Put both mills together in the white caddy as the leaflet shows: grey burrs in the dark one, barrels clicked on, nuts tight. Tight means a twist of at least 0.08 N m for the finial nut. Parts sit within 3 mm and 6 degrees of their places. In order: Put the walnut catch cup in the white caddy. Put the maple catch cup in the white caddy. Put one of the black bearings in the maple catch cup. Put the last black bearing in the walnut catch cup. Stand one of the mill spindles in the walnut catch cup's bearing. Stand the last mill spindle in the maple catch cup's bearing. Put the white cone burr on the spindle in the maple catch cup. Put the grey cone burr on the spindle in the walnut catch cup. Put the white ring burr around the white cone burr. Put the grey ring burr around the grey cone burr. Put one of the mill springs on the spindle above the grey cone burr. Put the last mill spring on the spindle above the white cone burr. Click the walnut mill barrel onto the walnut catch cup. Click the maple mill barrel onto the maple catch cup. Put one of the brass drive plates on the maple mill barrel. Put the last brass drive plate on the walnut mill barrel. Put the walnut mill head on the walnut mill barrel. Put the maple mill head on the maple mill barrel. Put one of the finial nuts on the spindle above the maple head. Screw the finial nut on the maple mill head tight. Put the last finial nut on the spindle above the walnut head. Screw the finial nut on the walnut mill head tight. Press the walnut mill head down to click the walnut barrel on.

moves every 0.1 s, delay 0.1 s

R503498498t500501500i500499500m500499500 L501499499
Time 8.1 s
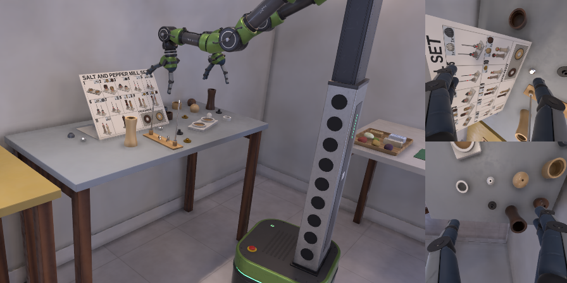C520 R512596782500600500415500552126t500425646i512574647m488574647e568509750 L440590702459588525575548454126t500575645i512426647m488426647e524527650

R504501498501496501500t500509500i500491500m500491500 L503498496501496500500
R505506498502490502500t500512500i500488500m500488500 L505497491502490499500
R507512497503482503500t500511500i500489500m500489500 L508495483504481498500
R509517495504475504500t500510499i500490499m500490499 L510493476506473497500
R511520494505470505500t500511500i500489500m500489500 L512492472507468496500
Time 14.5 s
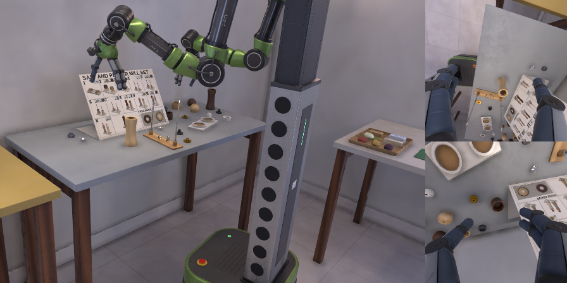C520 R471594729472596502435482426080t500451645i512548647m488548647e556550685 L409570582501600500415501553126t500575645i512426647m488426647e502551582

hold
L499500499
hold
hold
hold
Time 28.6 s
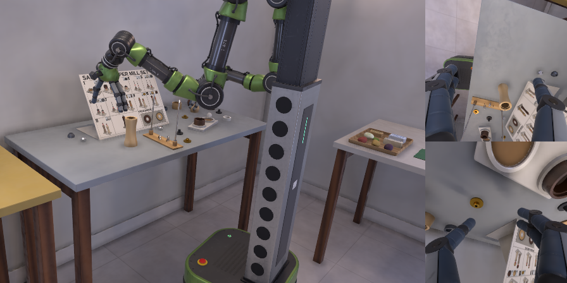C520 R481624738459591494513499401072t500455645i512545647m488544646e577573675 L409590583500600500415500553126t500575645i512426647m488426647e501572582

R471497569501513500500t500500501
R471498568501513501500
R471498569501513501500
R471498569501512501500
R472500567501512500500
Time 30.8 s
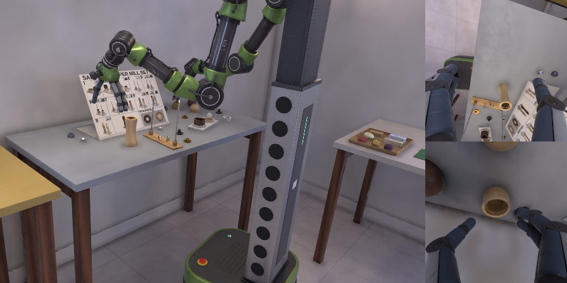C520 R459629792459591509480500402073t500455646i512545647m488544646e539560711 L409590583500600500415500553126t500575645i512426647m488426647e502572582

R500519499
R501521500
R501520500
R501515500i500501500
R501509500
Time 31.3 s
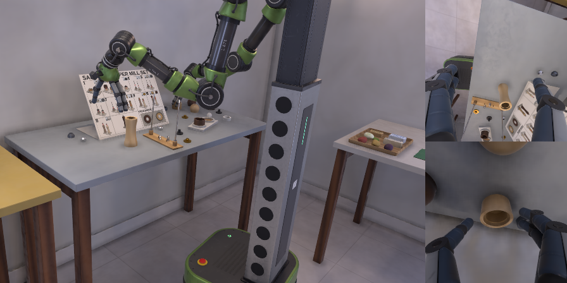C520 R458637792459591508480500402079t500451646i512547647m488547646e537558713 L409590583500600500415500553126t500575645i512426647m488426647e502572582

R501504499
hold
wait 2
Rt500503500i500496500m500496500
Rt500504500i500495500m500495500
Ri500495500m500495500
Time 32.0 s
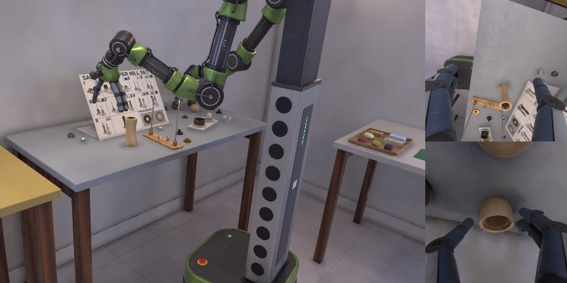C520 R458639792459591509480500402077t500452646i512546647m488546646e536558714 L409590583500600500415500553126t500575645i512426647m488426647e502572582

Rt500504500i500495500m500495500
Rt500504500i500495500m500495500
Rt500504500i500495500m500495500
Rt500505500i500495500m500495500
Rt500505500i500495500m500495500
Rt500505500i500495500m500495500
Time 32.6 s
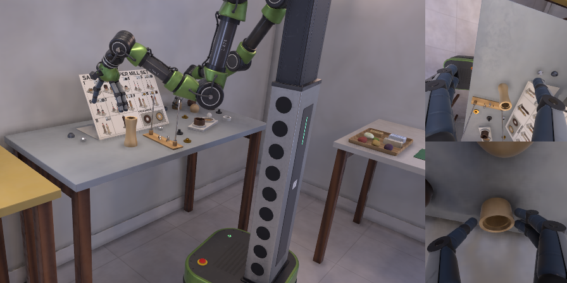C520 R458639792459591509480500402063t500459646i512539647m488538646e536558714 L409590583500600500415500553126t500575645i512426647m488426647e502572582

Rt500505500i500495500m500495500
Rt500505500i500495500m500495500
Rt500505500i500495500m500495500
Rt500503499i500498500m500498500
R501497500t500509498i500493499m500494499
R501493500t500516496i500489498m500489498
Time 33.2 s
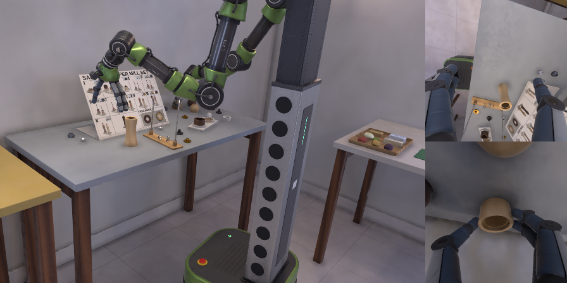C520 R458639792459591509480500402052t500464646i512534647m488533647e536558714 L409590583500600500415500553126t500575645i512426647m488426647e502572582

R501483500t500517496i500487497m500487497
R503473497t500517496i500485497m500486497
R511468481
R521469463
R532477446
